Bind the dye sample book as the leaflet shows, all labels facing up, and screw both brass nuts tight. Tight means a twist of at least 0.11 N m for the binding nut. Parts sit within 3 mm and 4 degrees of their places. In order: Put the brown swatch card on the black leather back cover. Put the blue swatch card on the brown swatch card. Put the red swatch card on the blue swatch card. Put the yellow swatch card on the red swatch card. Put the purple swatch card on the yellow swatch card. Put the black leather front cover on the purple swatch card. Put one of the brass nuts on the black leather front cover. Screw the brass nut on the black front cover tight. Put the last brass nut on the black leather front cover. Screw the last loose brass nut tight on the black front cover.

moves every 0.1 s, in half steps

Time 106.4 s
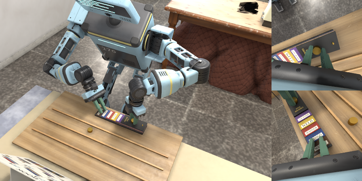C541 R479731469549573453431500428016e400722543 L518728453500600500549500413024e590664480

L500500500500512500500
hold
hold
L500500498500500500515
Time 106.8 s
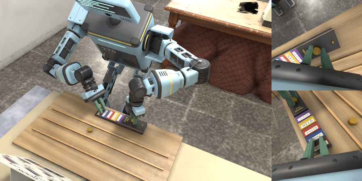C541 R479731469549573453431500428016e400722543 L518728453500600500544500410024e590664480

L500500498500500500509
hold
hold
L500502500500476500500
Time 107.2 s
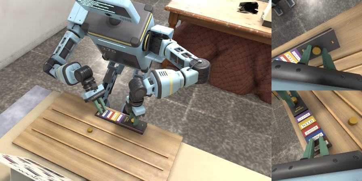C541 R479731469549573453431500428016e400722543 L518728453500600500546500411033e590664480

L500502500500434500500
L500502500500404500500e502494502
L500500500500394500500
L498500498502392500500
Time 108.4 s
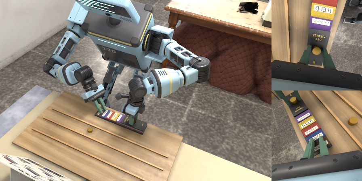C541 R479731469549573453431500428016e400722543 L518728453500600500537500593033e590662480

L500500500500392500500
L500500500500392500500
L500500498500394500500e502494502
L500502498500394500500
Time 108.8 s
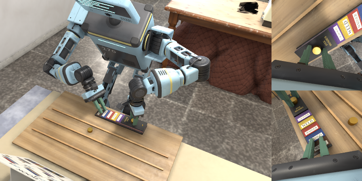C541 R479731469549573453431500428016e400722543 L518728453500600500469500595033e589661480

L498500498500392500500e496490500
L500500500502392500500
L500500500500392500500
L500502500500392500500e502494502
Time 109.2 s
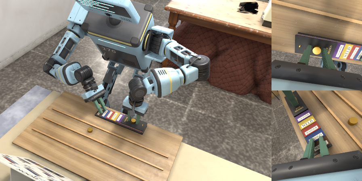C541 R479731469549573453431500428016e400722543 L518728453501600500406501534033e589660480

L500502498500394500500
L500500498502392500500
L500500500502392500500e496492500
L500500500500392500500
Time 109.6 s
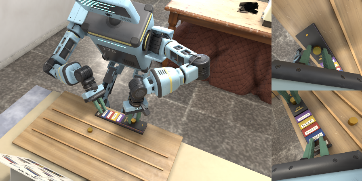C541 R479731469549573453431500428016e400722543 L518728453500600500406500465033e589659481

L498500498500394500500
L500502498500392500500e500490502
L500502498500392500500
L500500500500402500500
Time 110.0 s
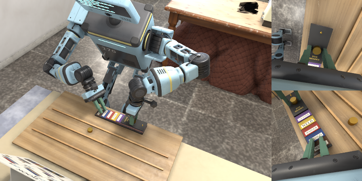C541 R479731469549573453431500428016e400722543 L518728453500600500467500405033e588657481

L500500500502418500500
L500500498502440500500
L500502498500462500500e496494500
L500502500500482500500
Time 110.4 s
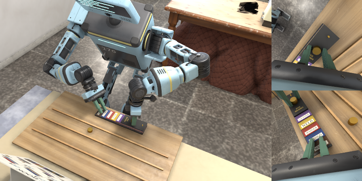C541 R479731469549573453431500428016e400722543 L518728453501600500506500400033e588656481

L500500500500494500500
hold
hold
L498502498500500500467
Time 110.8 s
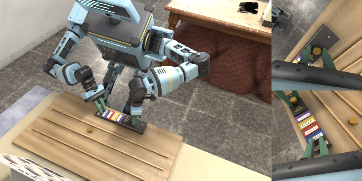C541 R479731469549573453431500428016e400722543 L518728453500600500507500400031e588656481

hold
L500500500
hold
L500500500500524500500
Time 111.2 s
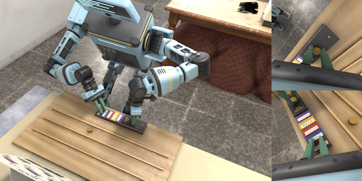C541 R479731469549573453431500428016e400722543 L518728453501600500506500400023e588656481

L500500500500566500500
L500500500500596500500e502504500
L500500500500606500500
L500500500500608500500
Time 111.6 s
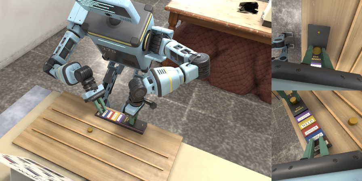C541 R479731469549573453431500428016e400722543 L518728453500600500441500420023e588657481

L500500500500608500500e502504500
L500500500500608500500
L500500500500608500500
L500500498500608500500e504506500
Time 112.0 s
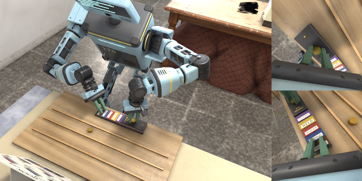C541 R479731469549573453431500428016e400722543 L518728453500600500403501477023e589659481

L500500498498608500500
L500500498498608500500
L500500500500608500500e500502500
L500500500500608500500
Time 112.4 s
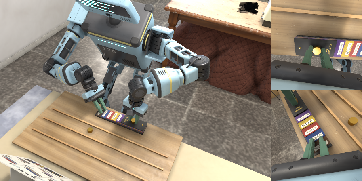C541 R479731469549573453431500428016e400722543 L518728453501600500416500554023e589660480

L500500500500608500500
L500500498500606500500e502504500
L500500498500606500500
L500500498500608500500
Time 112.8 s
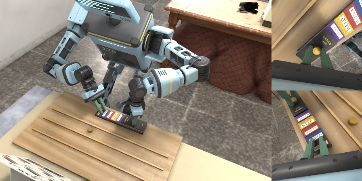C541 R479731469549573453431500428016e400723543 L518728453501600500489500599023e589661480

L500500498500608500500e502504500
L500500498500608500500
L500500498500608500500e500500500
L500500500498606502500
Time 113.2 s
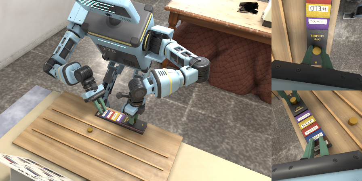C541 R479731469549573453431500428016e400722543 L518728453501600500564499577023e589662480

L500500500500608502500
L500500498500608500500e500500500
L500500498498608500500
L500500498498606500500
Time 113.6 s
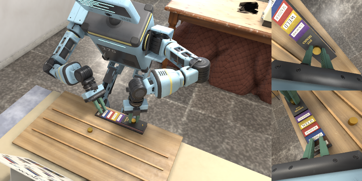C541 R479731469549573453431500428016e400722543 L518728453500600500600500508023e590663480

L500500498500606500500
L500500498500608500500e500502500
L500500498500608500500
L500500500500598500500
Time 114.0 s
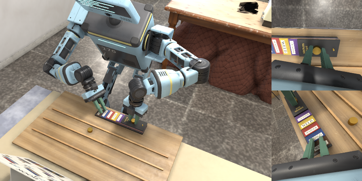C541 R479731469549573453431500428016e400722543 L518728453501600500576500435023e590664480

L500500500500582500500e504500502
L500500500500560500500
L500500500500538500500
L500500498500520500500
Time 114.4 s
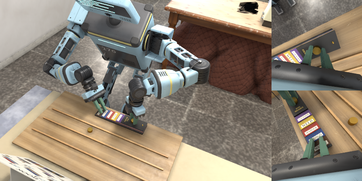C541 R479731469549573453431500428016e400722543 L518728453501600500545500411023e590664480

hold
hold
hold
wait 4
L500500498500500500515
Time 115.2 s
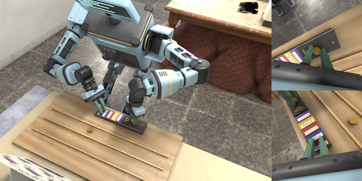C541 R479731469549573453431500428016e400722543 L518728453501600500544500410023e590664480

L500500498500500500510
hold
hold
L500502500500476500500
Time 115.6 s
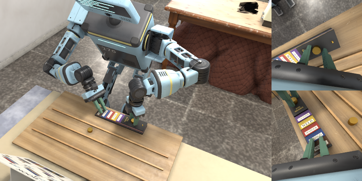C541 R479731469549573453431500428016e400722543 L518728453501600500546500411033e590664480

L500502500500434500500
L500502498500404500500e502494502
L500500498500394500500
L500500500500392500500
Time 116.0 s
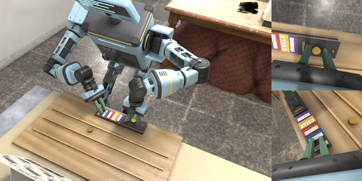C541 R479731469549573453431500428016e400722543 L518728453501600500588499452033e590664480

L500502500500392500500e502494502
L500500500500392500500
L498500498500392502500
L500502498502392502500e502496502
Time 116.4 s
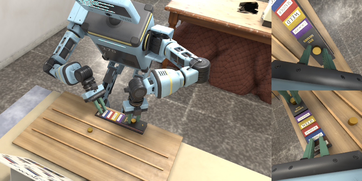C541 R479731469549573453431500428016e400722543 L518728453500600500596500529033e590663480

L502502498502392500500
L500500500500394500500
L498500500500394500500e496490500
L500500500500392500500
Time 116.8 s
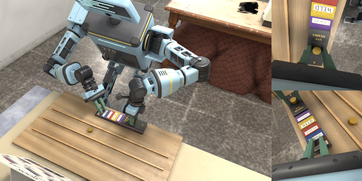C541 R479731469549573453431500428016e400722543 L518728453500600500537500593033e590662480

L500500498500392500500
L500502500502394500500
L500500498502392500500e498496500
L500500498500392500500
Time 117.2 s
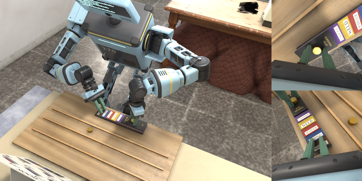C541 R479731469549573453431500428016e400722543 L518728453501600500459500591033e589661480

L500500500500394500500e500490502
L500502500500392500500
L498500498500392500500
L498502498500392500500e498496500
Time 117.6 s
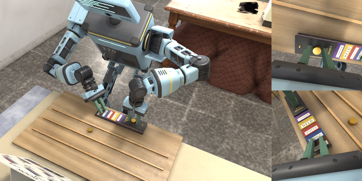C541 R479731469549573453431500428016e400722543 L518728453500600500406500534033e589660481

L500502500500392500500
L500500500500394500500e500490502
L500500498502392500500
L500500498502392500500
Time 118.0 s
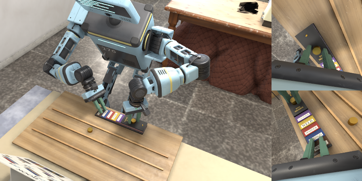C541 R479731469549573453431500428016e400722543 L518728453500600500410500456033e589659481

L500502500500394500500e500490502
L500500500500392500500
L498500500500392500500
L500502498502402500500
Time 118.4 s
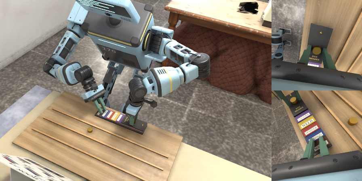C541 R479731469549573453431500428016e400722543 L518728453500600500468500405033e589657481

L500502498502420500500e500490502
L500500498500440500500
L500500500500462500500
L500502500500482500500
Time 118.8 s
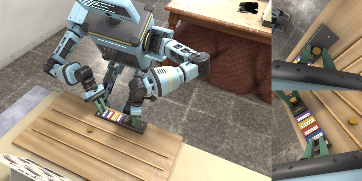C541 R479731469549573453431500428016e400722543 L518728453500600500506500400033e588656481

hold
L500500498500498500500
L500500500500500500467
hold
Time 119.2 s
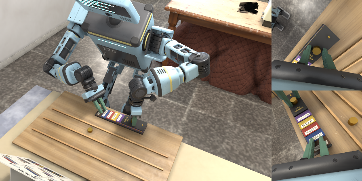C541 R479731469549573453431500428016e400722543 L518728453500600500507500400027e588656481

hold
hold
L500500498500508500500
L500500498500544500500
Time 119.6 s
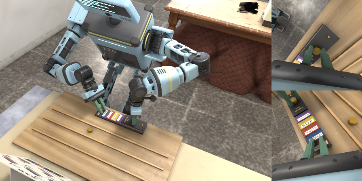C541 R479731469549573453431500428016e400722543 L518728453500600500501500400024e588656481

L500500498500584500500
L500500498500602500500e502504500
L500500498500606500500
L500500498500608500500
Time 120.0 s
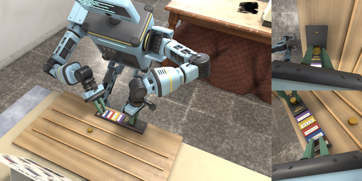C541 R479731469549573453431500428016e400722543 L518728453500600500433500426024e589658481

L500500498500608500500e498506498
L500500498498606500500
L500500500498606500500
L500500500498608500500e502504500
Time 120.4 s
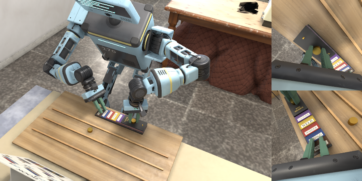C541 R479731469549573453431500428016e400722543 L518728453500600500401500487024e589659481

L500500500500608500500
L500500498500608500500
L500500498500608500500e500500500
L500500498500608500500
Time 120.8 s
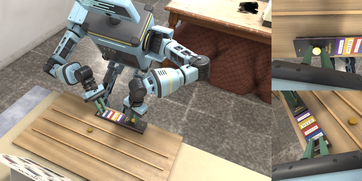C541 R479731469549573453431500428016e400722543 L518728453500600500428500570024e589660480

L502500498500606500500
L502500498498606500500
L502500498498608500500e500504500
L502500498500608500500
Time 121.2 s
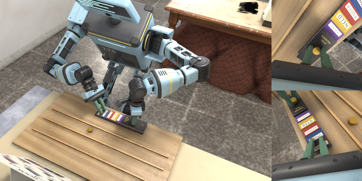C541 R479731469549573453431500428016e400722543 L518728453500600500499500600024e589662480

L502500498498606500500
L502500498498608500500e500502500
L502500498498608500500
L502500498498608500500
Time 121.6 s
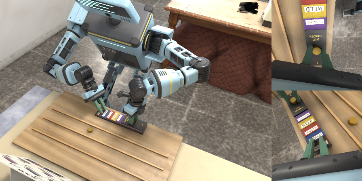C541 R479731469549573453431500428016e400723543 L518728453500600500571500570024e590663480

L502500498498608500500e500502500
L502500498498608500500
L500500498498606500500
L500500498498606500500e500502500
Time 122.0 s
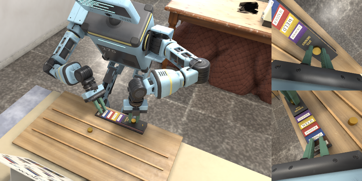C541 R479731469549573453431500428016e400722543 L518728453501600500600499498024e590664480

L500500498500608500500
L500500498500608500500e500500500
L500500498500604500500
L500500498500590500500
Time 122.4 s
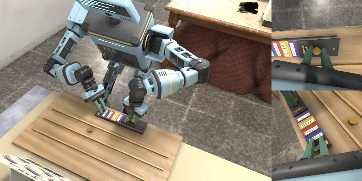C541 R479731469549573453431500428016e400722543 L518728453501600500570500429024e590664480

L500500498500572502500
L500500498500548502500
L500500498500528500500e500496502
L500500498500512500500
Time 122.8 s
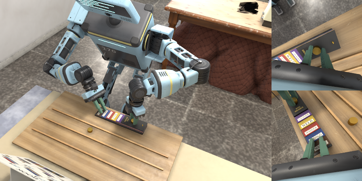C541 R479731469549573453431500428016e400722543 L518728453500600500546500411024e590665480

hold
L500500498500500500500
hold
L500500498500500500514
L500500498500500500509
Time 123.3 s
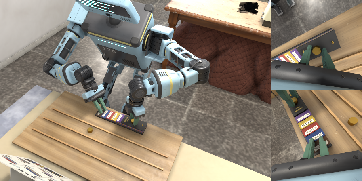C541 R479731469549573453431500428016e400722543 L518728453500600500544500410037e590664480

hold
hold
L500502500500492500500
L500502500500456500500
